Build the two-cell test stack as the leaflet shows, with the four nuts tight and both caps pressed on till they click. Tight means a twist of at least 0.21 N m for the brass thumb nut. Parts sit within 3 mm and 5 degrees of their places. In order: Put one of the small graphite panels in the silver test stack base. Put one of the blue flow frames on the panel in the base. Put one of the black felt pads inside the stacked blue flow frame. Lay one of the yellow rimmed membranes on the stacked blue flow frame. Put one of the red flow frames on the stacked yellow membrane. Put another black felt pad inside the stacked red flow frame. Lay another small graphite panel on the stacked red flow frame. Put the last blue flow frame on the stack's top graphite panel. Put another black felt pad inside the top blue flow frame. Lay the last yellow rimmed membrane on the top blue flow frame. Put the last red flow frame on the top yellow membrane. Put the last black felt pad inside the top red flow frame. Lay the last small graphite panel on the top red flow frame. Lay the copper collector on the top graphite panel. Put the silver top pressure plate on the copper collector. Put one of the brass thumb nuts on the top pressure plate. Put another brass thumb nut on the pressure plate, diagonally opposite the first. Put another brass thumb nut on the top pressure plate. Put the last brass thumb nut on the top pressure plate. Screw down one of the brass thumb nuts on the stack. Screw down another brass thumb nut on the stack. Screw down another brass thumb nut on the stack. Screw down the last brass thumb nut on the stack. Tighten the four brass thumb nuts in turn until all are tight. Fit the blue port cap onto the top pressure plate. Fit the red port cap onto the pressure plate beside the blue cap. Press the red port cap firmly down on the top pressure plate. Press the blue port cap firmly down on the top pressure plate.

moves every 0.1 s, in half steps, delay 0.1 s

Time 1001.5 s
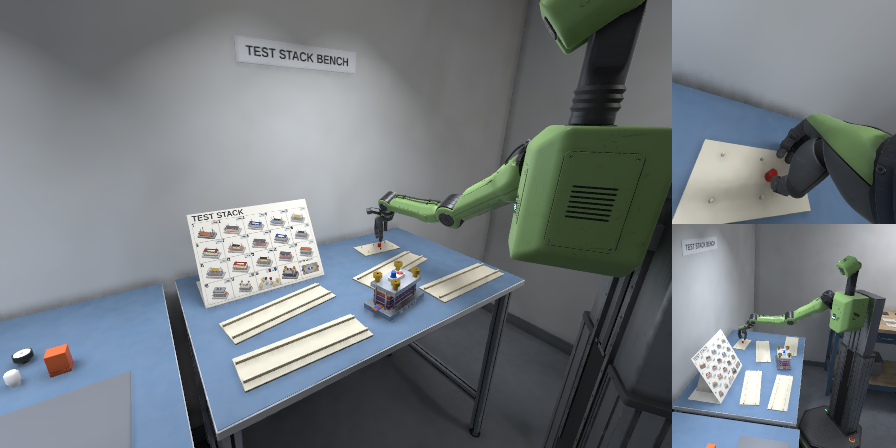C519 R556626570503600502499498600027t515526625i524568626m506568626r490540566e601571487

hold
R504500499
hold
hold
R494502499
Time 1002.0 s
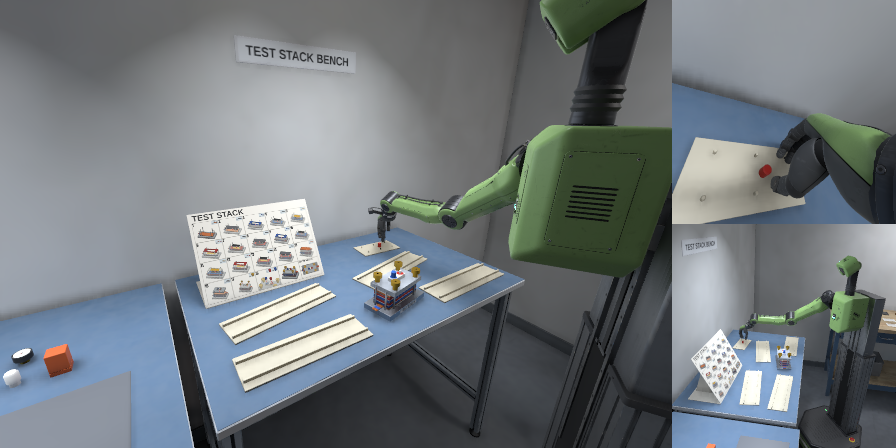C519 R557626570503600502502498600027t515526625i524568626m506568626r490540566e602571487

R489506498499500502500
R485512499497500505500
R486518501
R492524500499496502500
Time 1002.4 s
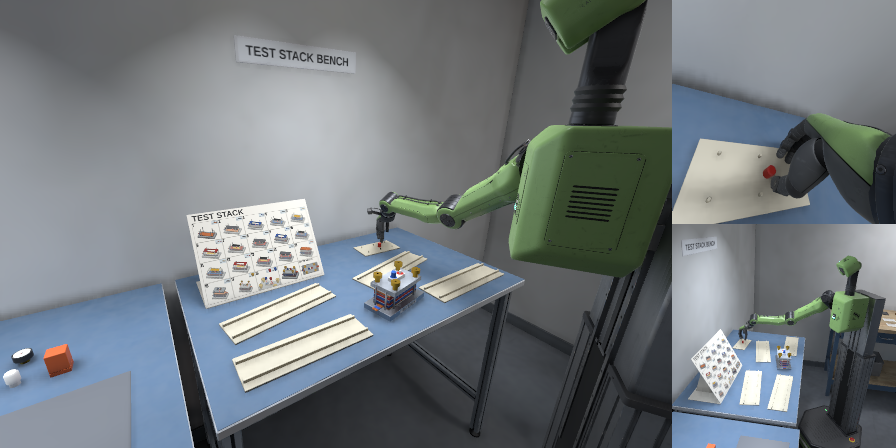C519 R555628570501600500502500600027t515526625i524568626m506568626r490540566e599570487

R498524499
R501520498500496500500
R500512500
hold
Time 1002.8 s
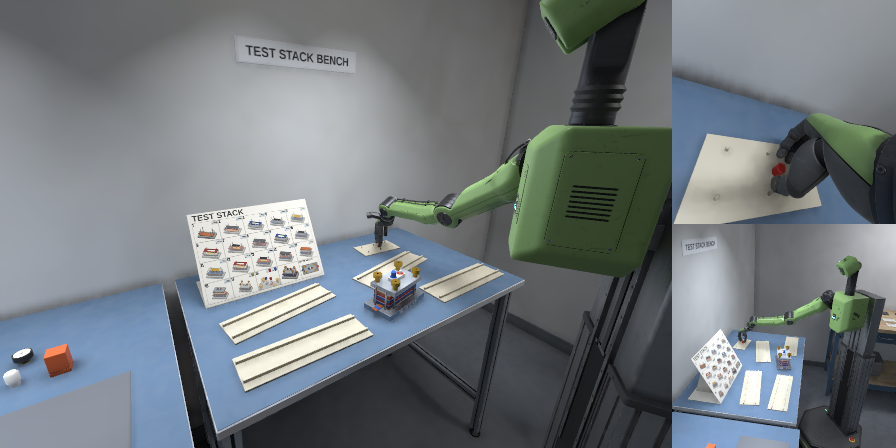C519 R555632570500600500499500600027t515526625i524568626m506568626r490540566e598570486

hold
hold
Rt500505500i500494500m500494500
hold
Ri500494500m500494500
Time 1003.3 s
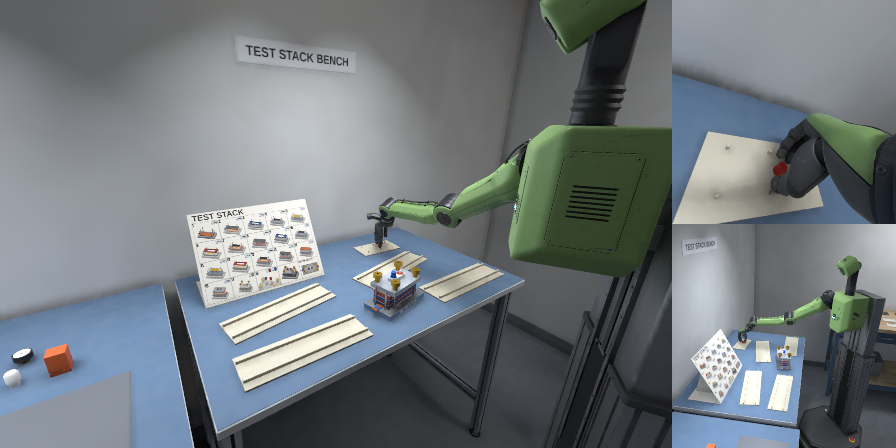C519 R554633570500600500499500600022t515528625i524565626m506566626r490540566e598569486

Rt499504500i500494500m500494500
Rt499505500i500494500m500494500
Ri500494500m500494500
Rt500501499i500493499m500493499
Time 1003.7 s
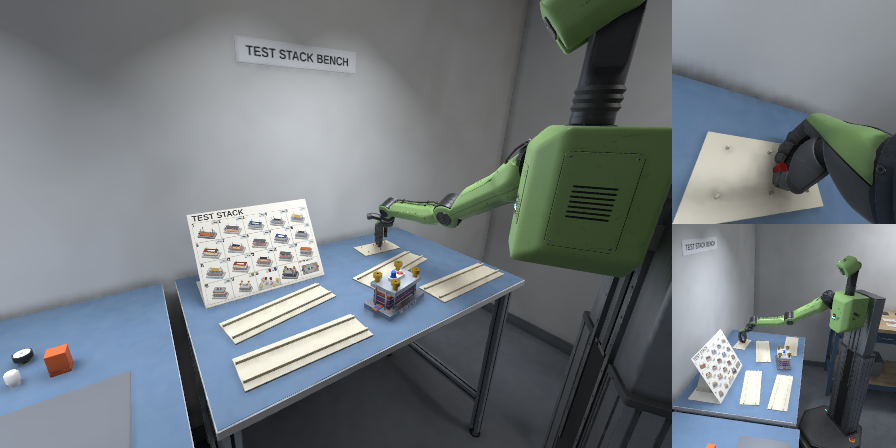C519 R554633570500600500499500600011t515533625i524558626m506559626r490540566e598569486

Rt501505498i499497499m500497498
Rt502513496i498495498m499495497r500501498
Rt502522493i498494497m499493496r500500497
Ri498492497m499492496
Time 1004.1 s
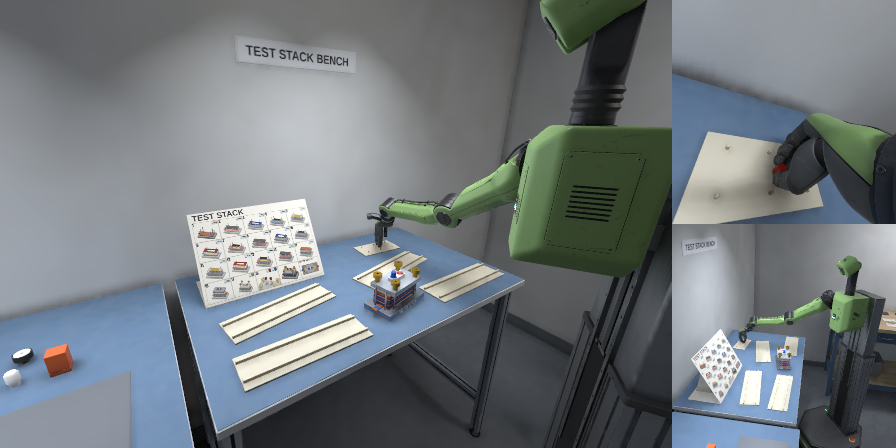C519 R554633570500600500499500600008t515533624i523556626m506557626r490541565e598569486

Ri498491496m500491495r500500497
R500498500i498490496r500500497
R500494500
R500486500500502500500r500500497
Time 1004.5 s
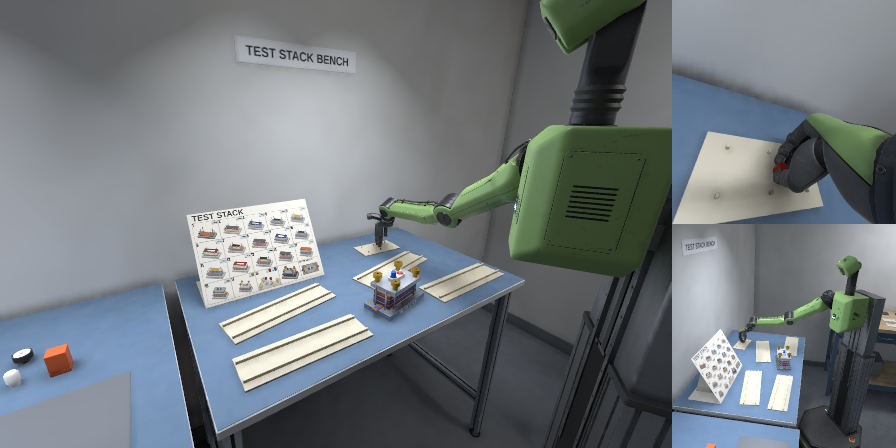C519 R554632570500600500499500600007t515535624i524556625m506557625r490540561e598570486

R500476500500506500500
R500474500500506500500
R500478500500504500500i498491497r500501498
R500486500
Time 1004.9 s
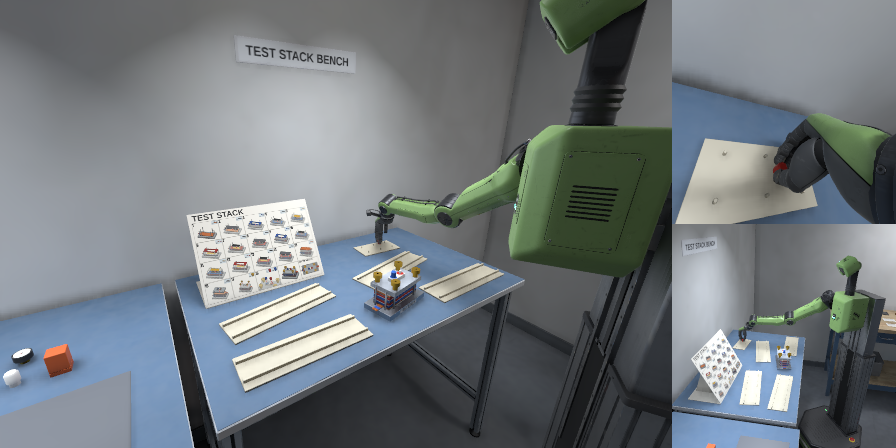C519 R554628570500600500502500600007t515535624i524556625m506557625r490540559e599570487

hold
Rr500501499
hold
hold
Rr500501499 B496500501
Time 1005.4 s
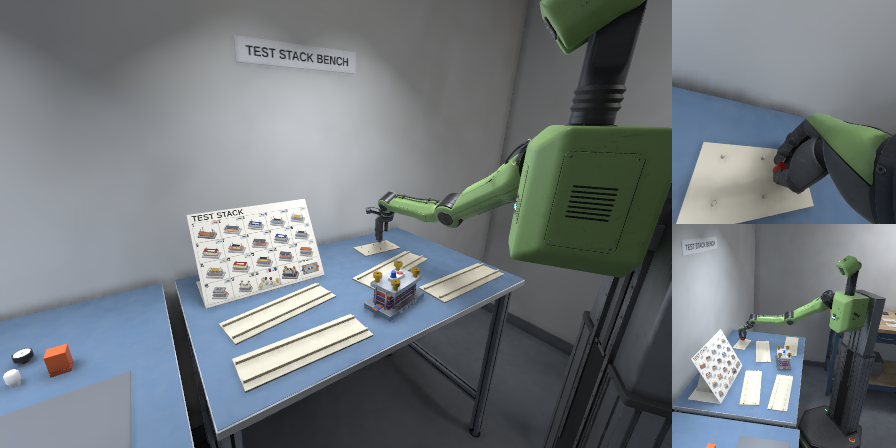C519 R554627570500600500503500600007t515535624i524556626m506557625r490542557e599569487

B484500503
R501498498 B470500504
B463500502
B468500501
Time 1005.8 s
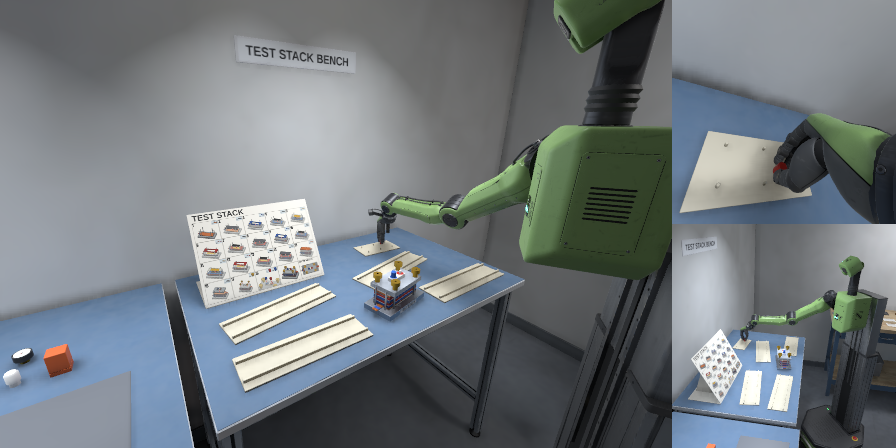C519 R560627564500600500501500600007t515535624i524556626m506557625r490543556e607570482

B483500500
hold
hold
hold
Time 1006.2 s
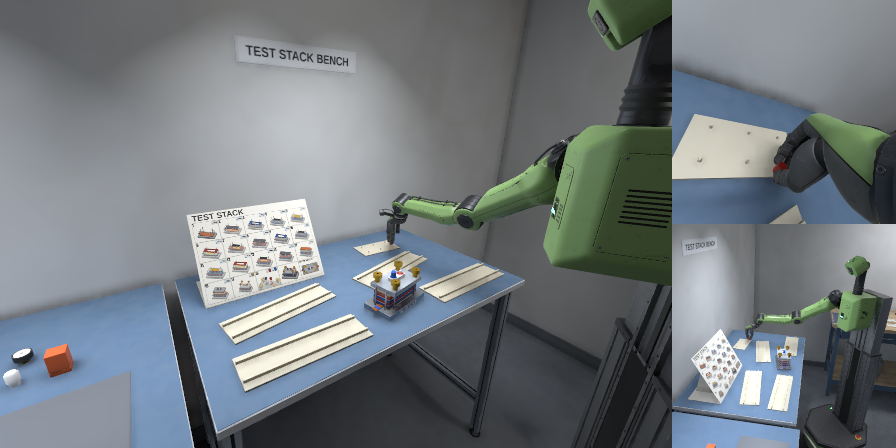C519 R565627563500600500502500600007t515535624i524556626m506557625r490543556e611570480

hold
hold
hold
hold
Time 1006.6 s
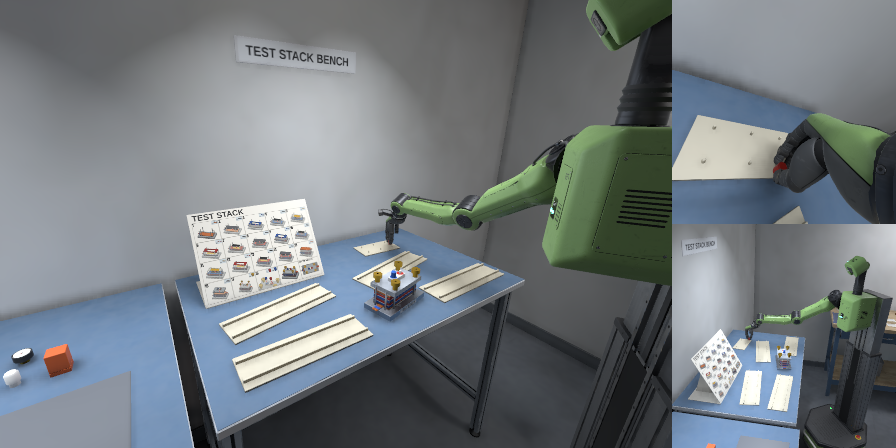C519 R565626562500600500501500600007t515535624i524556626m506557625r490543556e611569480

Rt500518493m499491496
hold
hold
R493496487500496498500
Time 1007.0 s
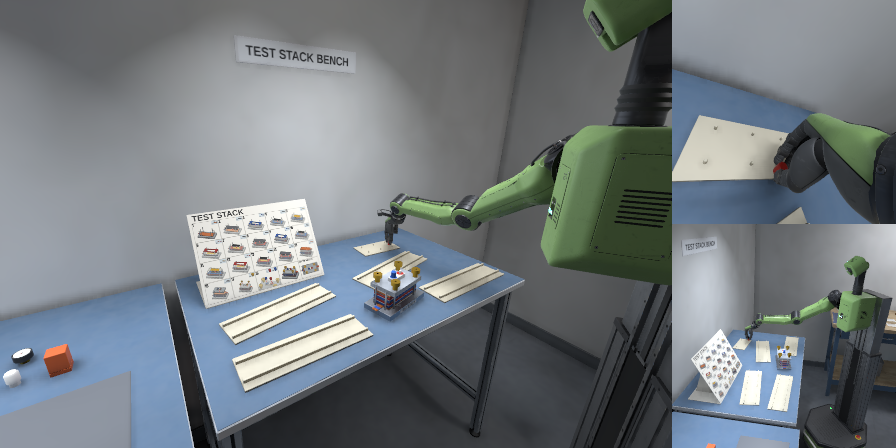C519 R564627562500600500501500600006t514535624i524556626m506557626r490543556e610570480

R481492472501492496500
R471482447501484494500
R464474426502478491500
R463470412502474491500
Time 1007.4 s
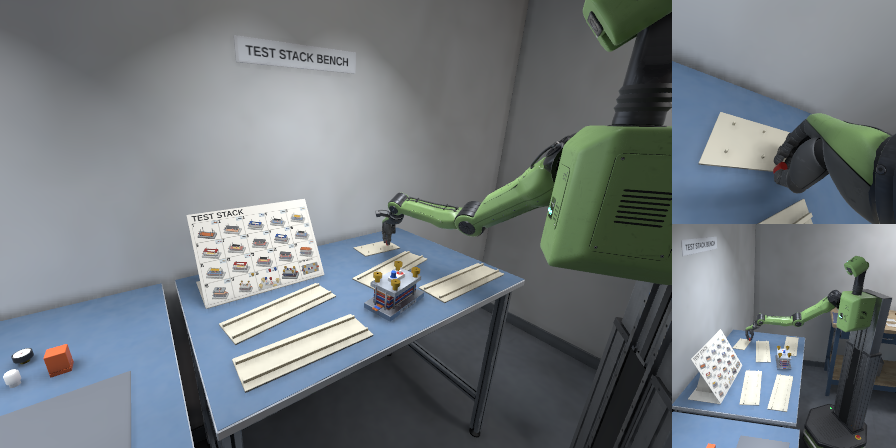C519 R559623552505600501490499600006t514535624i524556626m506557626r490543556e614576476

R466468407501474494500
R470466406501476496500
R472466406501476496500
R477466405501476498500
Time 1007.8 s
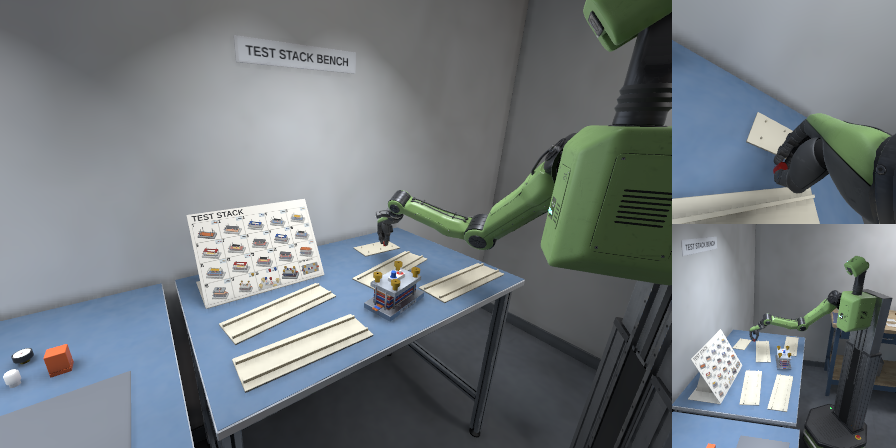C519 R553615532508600504472498596006t514535624i524556626m506557626r490543556e619584470

R479466402500476500500
R483466403500476500500
R487468402500474500500
R491470401500474502500
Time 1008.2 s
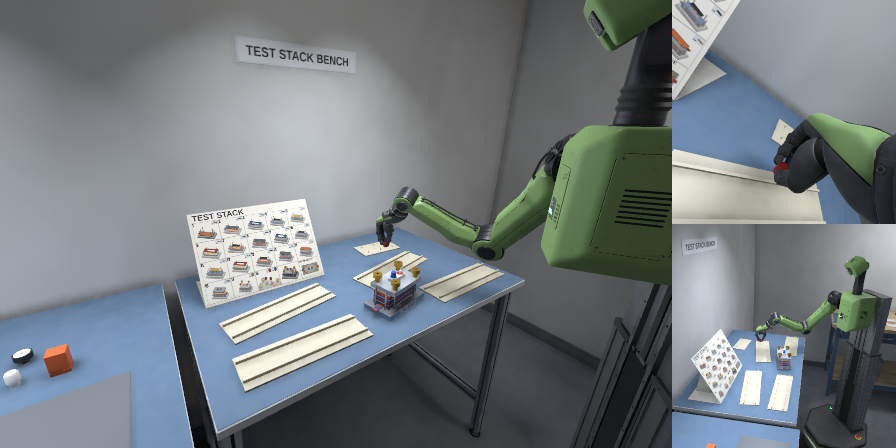C519 R550608512507600507454497589006t514535624i524556626m506557626r490543556e622590463

R493470401499476504500
R497474400499476504500
R501480399497474505500
R504488396495474505500
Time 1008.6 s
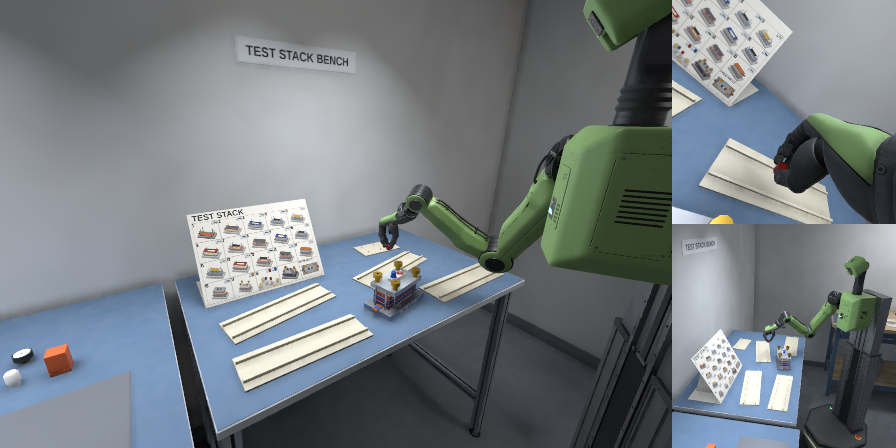C519 R550602491502600508439495579006t514535624i524556626m506557626r490543556e625596453

R509494397495476505500
R511500399493476506500
R514502404491478504500
R511504423492484502500
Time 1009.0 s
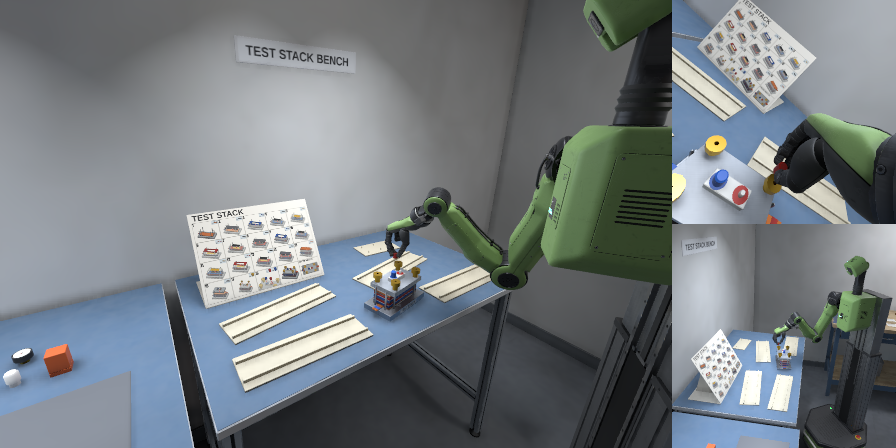C519 R553602470497600504426495567006t514535624i524556626m506557626r490543556e628602439

R508502449494488501500
R504502472t502517494i498490496m500490495
hold
R498500499498500500500
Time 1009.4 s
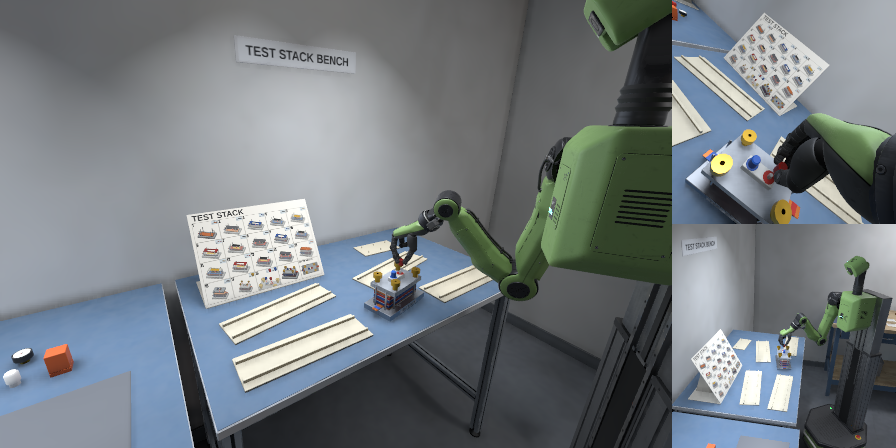C519 R554602462496600501423496563006t514535624i524555625m506557626r490543556e628604434

hold
hold
R500508500502496500500
R500516500503494497500
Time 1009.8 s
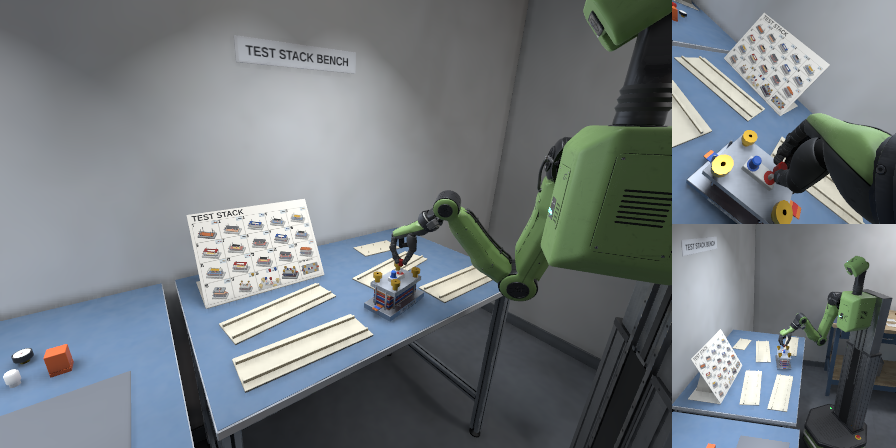C519 R554603462496600501422496563006t514535624i524555625m506557626r490543556e629604433

R500520498501494498500
R498518499501494498500
R498512499
R500504500
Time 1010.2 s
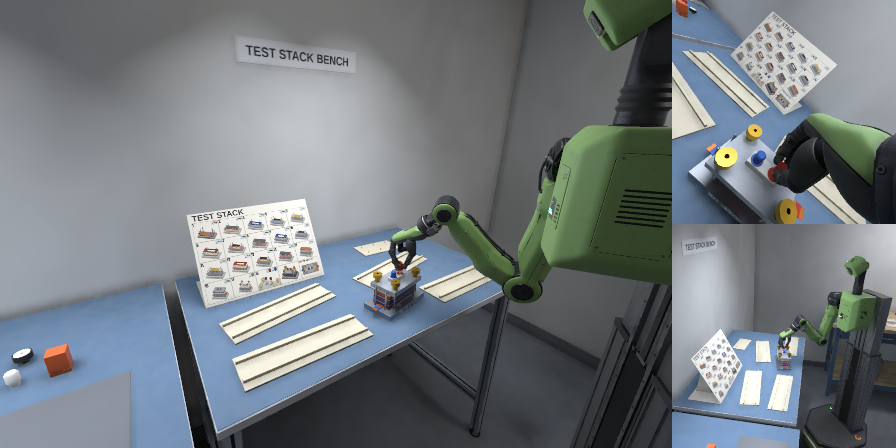C519 R554606462498600503420497560006t514535624i524555625m506557626r490543556e630604432

hold
hold
R499500502498504499500
R499500502495506495500
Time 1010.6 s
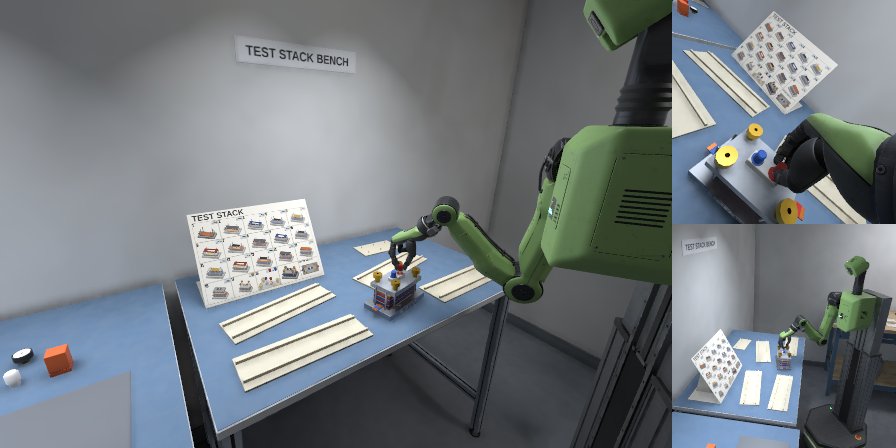C519 R554606462498600502420497561006t514535624i524555625m506557626r490543556e630604432

R499502502
R500504500
R502506500
R502506500
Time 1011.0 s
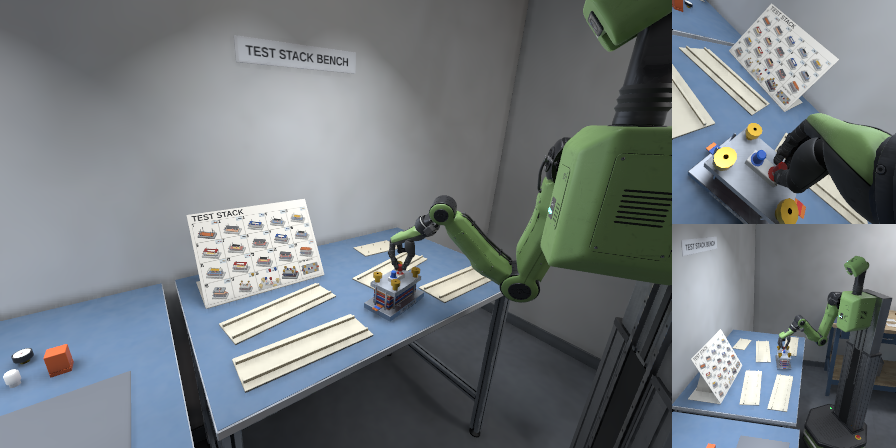C519 R554607463500600500421500562006t514535624i524555625m506557626r490543556e629604432

R500506500
hold
R500502498
hold
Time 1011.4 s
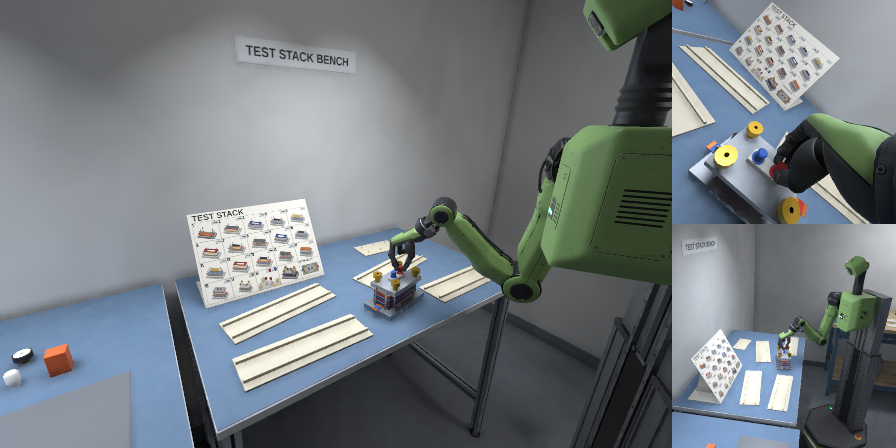C519 R554608463500600500421500562006t514535624i524555625m506557626r490543556e630604432

hold
hold
R498504500t504527489i496485494m499485493r500500501
R498508500500500500500t505536482i495481490m499481489
R500510500t505537481i495480490m498480489
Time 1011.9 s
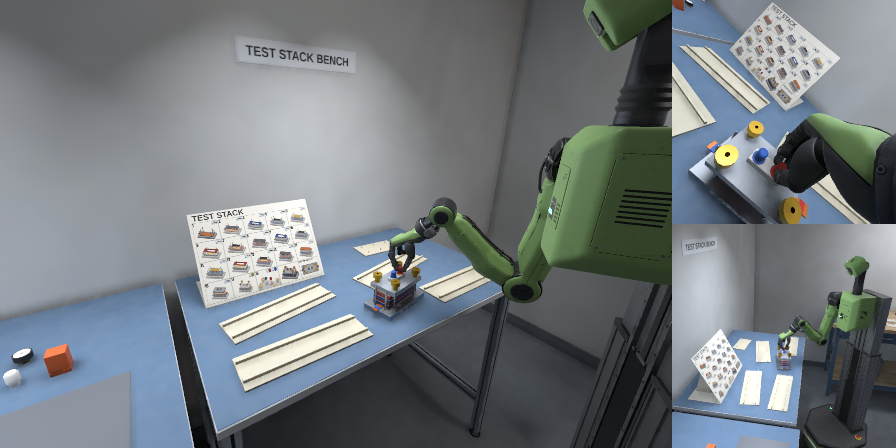C519 R554609463500600500421500562005t515535624i524554625m506556625r490543556e630604432

R500512500t505538480
R500514500i494486493m500480489r500500499
R498518500
R498520500500498498500t506536481m497477487
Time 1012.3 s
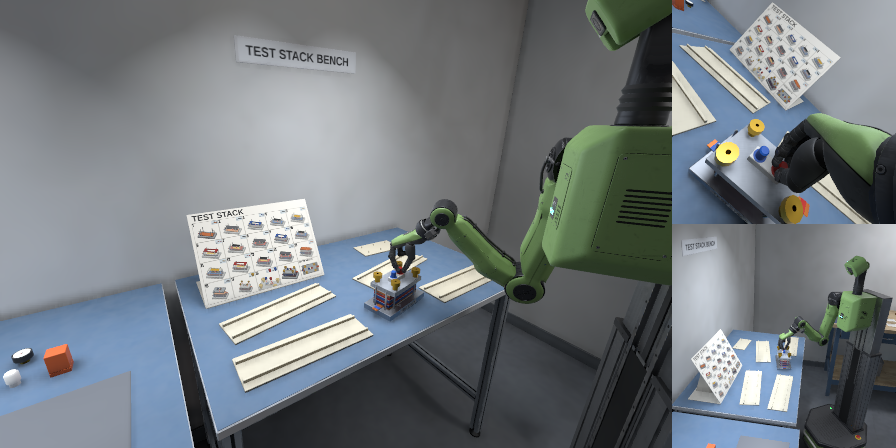C519 R554610463499600500421499562001t514537623i526548623m507558626r490543556e631604431

R496520501i493490495
hold
Rt506536481i495489494m499479489
Rt508536481i498486493
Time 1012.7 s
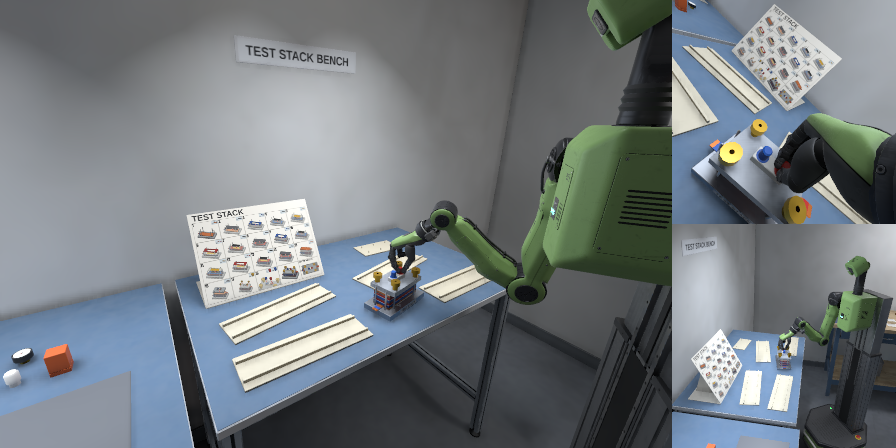C519 R554610462499600501421499561003t510537623i521549623m505560626r490543556e631604431

hold
hold
R502512510
R505506511500502498500
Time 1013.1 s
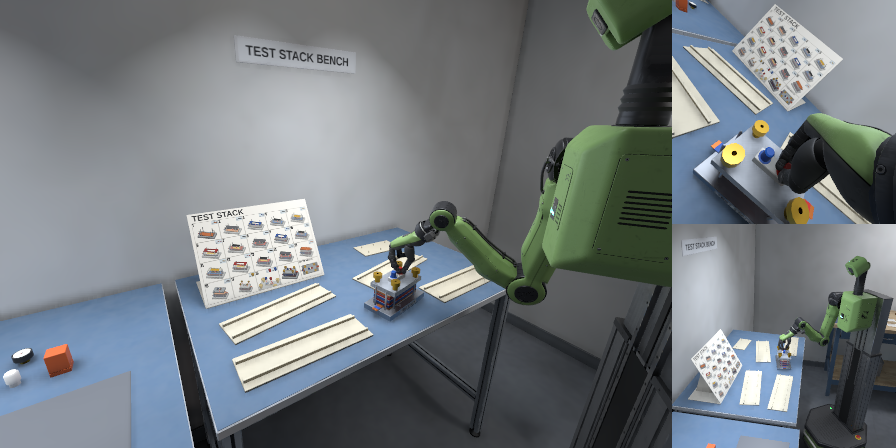C519 R553610461499600500421499561002t509537623i519548623m503559626r490543556e631605431

R505502511
R505496511
R505492511
R505492511
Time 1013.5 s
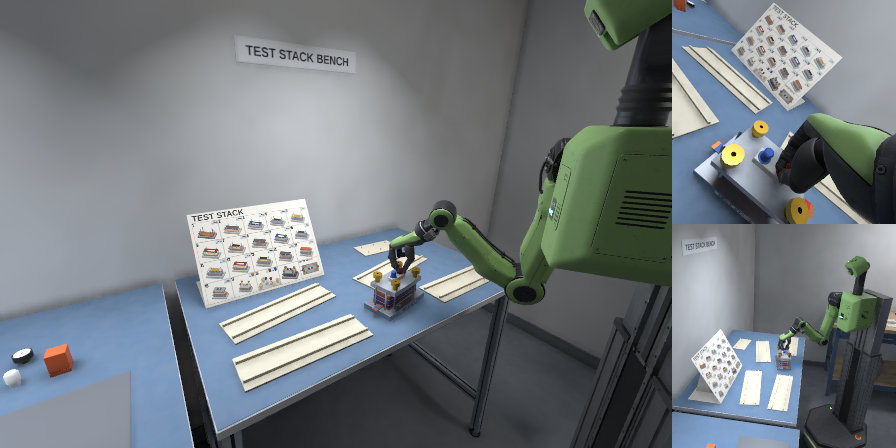C519 R553610461499600500421500562002t509537623i519548623m503560627r490543556e631605431

hold
hold
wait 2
Rt505520493i501493497m502487494
Rt500501500i500501500m500499500
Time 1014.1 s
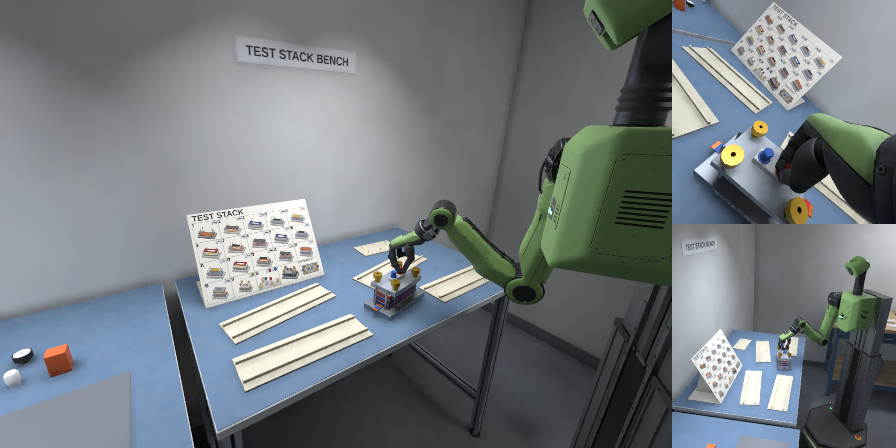C519 R553610461499600499421500562001t509537623i519547623m503560627r490543556e631604431

Rt500498500i500502500m500502500
Rt499497500i498503500m499503500
R502494510t500496499i498504500m499504499
Rt502493500i500513502m500507499r500499502
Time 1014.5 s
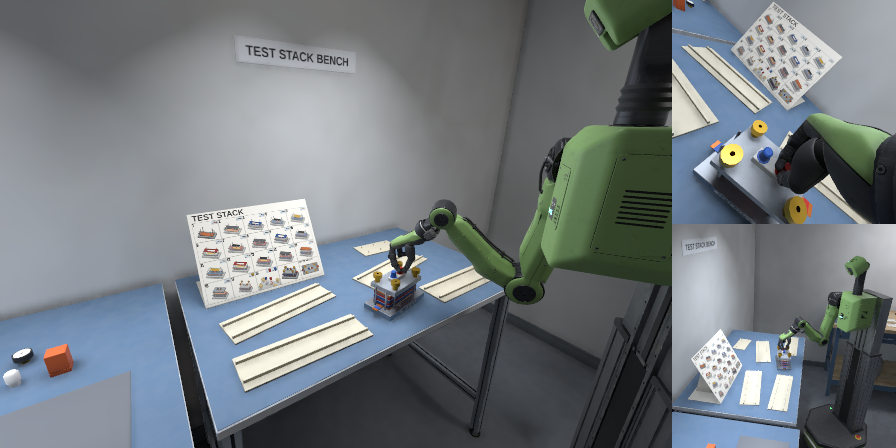C519 R554610461500600500421500562006t509534623i520548622m502563627r490543556e630604431

Rt504492501i501519503m502507499r500498506
Rt504493501i502524503m503503499r500498508
Rt503496501i504526504m503500499r500498506
Rt502499501i504517502r500499505
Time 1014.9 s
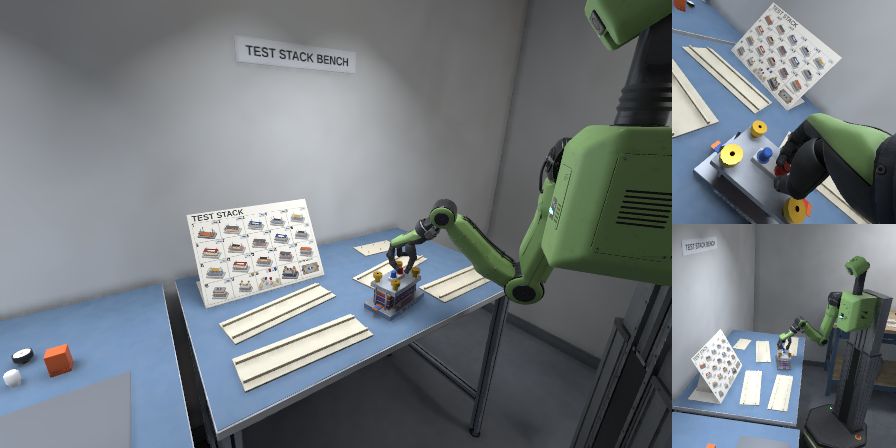C519 R554609462499600500421499562026t513526624i521566624m504569626r490541562e630604432

R498494500i502500501m501499500
R499480496i500493500
R500466498500502500500t501500500
R500460502
